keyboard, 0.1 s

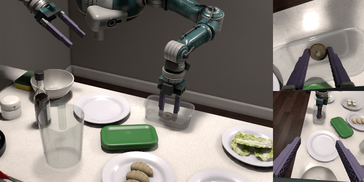R -175 444 1061, 77 57 -27, -33 0 -95, 80. L 143 651 947, 0 100 0, 87 0 -49, 39. Camera 673, 3 51 86, 100 -6 0

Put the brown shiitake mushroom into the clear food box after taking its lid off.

L> d1 w1 x1
